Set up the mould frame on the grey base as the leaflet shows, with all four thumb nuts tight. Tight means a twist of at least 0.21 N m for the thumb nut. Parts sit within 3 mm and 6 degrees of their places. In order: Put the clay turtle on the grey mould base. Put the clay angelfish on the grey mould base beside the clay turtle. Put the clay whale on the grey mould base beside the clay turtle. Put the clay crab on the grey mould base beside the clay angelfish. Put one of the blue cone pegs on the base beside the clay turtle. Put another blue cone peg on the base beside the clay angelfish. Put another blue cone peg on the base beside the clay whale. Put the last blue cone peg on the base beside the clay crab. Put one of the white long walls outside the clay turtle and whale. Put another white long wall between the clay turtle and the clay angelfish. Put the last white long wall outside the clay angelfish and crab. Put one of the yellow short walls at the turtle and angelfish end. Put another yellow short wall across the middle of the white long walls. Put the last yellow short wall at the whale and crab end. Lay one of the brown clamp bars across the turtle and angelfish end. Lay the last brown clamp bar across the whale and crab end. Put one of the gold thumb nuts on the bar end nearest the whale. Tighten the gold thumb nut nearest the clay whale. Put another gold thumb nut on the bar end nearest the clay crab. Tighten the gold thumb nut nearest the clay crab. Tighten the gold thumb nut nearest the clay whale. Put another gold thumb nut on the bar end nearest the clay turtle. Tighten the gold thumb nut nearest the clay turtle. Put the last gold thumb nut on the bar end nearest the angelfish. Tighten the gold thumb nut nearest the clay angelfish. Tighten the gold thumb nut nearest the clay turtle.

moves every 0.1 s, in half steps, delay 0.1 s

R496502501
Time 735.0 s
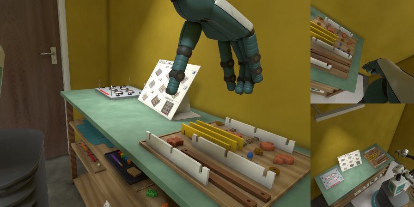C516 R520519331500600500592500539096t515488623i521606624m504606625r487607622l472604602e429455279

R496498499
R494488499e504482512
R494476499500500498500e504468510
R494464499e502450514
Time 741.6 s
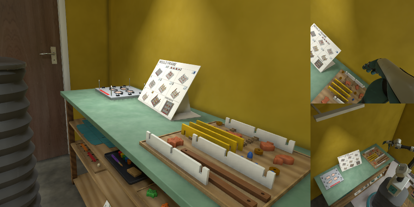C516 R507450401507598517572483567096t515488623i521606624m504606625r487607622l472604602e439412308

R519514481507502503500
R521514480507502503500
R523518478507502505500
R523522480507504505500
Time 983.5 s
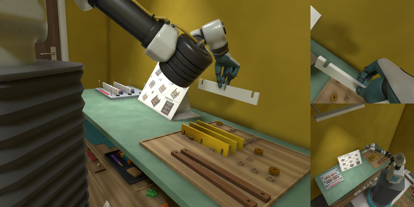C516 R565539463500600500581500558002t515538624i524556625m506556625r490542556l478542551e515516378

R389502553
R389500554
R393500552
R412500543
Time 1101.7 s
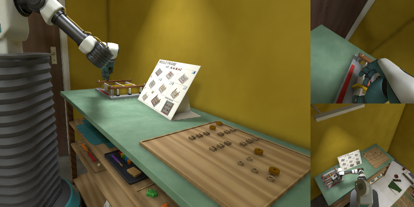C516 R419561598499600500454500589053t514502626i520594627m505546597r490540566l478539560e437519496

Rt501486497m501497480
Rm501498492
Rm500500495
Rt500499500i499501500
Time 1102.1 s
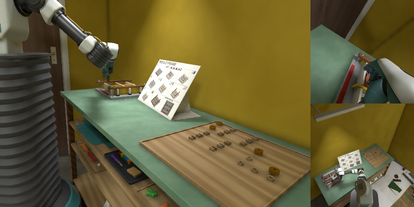C516 R419561598499600500454500589070t515488623i516605624m506543577r490540566l478539560e437519497

Rm500501498
hold
B498499500
B495496499
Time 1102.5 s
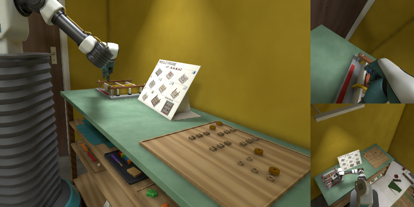C516 R419561598499600500454500589071t515488623i515605624m506544575r490540566l478539560e437519496

B492494499
B489491498
B486489498
B482486497
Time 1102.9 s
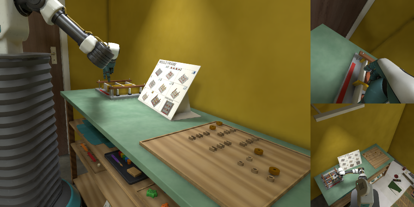C516 R422561594499600500454500589071t515488623i515605624m506544575r490540566l478539560e441519491

B479484496
B476482496
B474480496
B471478495
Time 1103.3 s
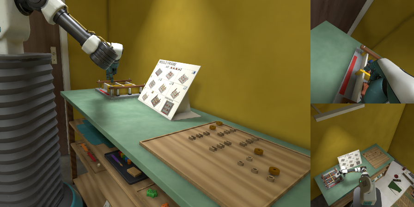C516 R430561582499600500455500589071t515488623i515605624m506544575r490540566l478539560e448519480

B469476494
B467475494
B465473494
B463471494
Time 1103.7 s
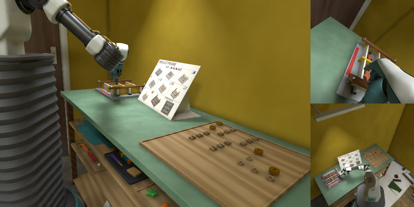C516 R442561567499600500456500590071t515488623i515605624m506544575r490540566l478539560e457519465

B461470494
B459469494
B458469493
B457467493
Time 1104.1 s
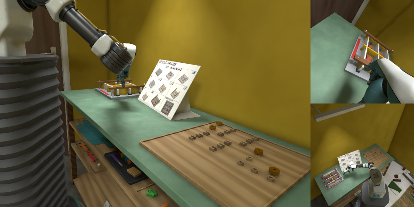C516 R457561547499600500458499591071t515488623i515605624m506544575r490540566l478539560e468520446

B457467493
B457467493
B457467493
B458468492
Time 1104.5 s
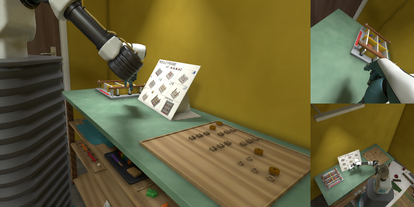C516 R468561529499600500460499592071t515488623i515605624m506544575r490540566l478539560e479521426

B458468492
B459469493
B459469494
B460469493
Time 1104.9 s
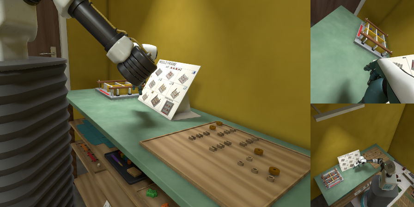C516 R482561509499600500462499592071t515488623i515605624m506544575r490540566l478539560e490521405

B461470493
B463472494
B465474495
B468475494
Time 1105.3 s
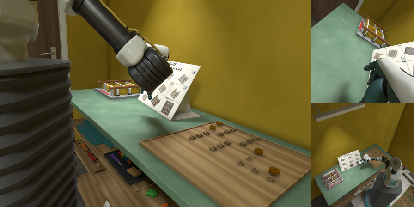C516 R494561490499600500463499593071t515488623i515605624m506544575r490540566l478539560e500521387

B470477494
B472479495
B475481496
B478482497
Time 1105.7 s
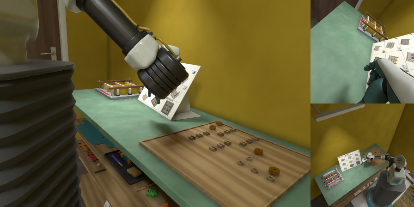C516 R503561473499600501465499594071t515488623i515605624m506544575r490540566l478539560e507521372

B481485497
B483487497
B486490497
B490492498
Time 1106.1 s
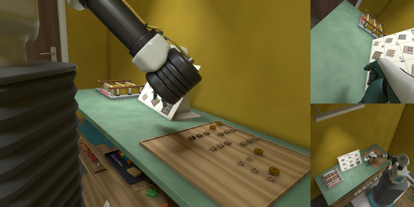C516 R508561465499600500466499594071t515488623i515605624m506544575r490540566l478539560e511521363

B493495499
hold
hold
hold
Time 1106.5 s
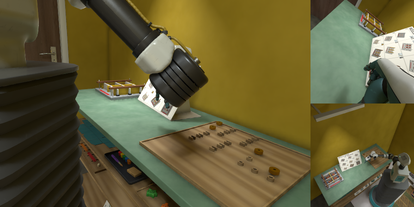C516 R510561462499600501466499594071t515488623i515605624m506544575r490540566l478539560e512521361

hold
hold
R502502500t500501500i500499500
R524502500500502500500t500512501i500488501
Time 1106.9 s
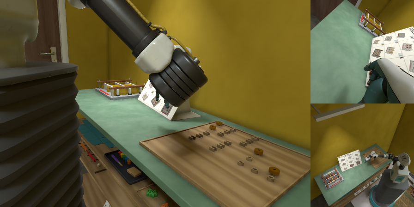C516 R510561463499600500466499594070t515488623i515604624m506544575r490540566l478539560e512521361

R553502500t500514501i500488501
R585502498500504500500t500515501i500489500
R601500498500506500500t500513500i500490500
R609500496500506498500t500513500i500489500
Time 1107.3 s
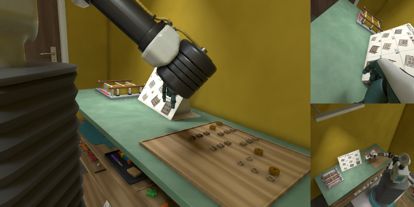C516 R525561462499600500468499595045t515506625i515588626m506544575r490540566l478539560e519512362

R611502496500506498500t500513500i500489500
R611502498500506498500t500511500i500489500
R609506498500506500500t500501500i500497500m500500499
R607516497500506498500t500509499i501490499m500500497r500501498l501501498
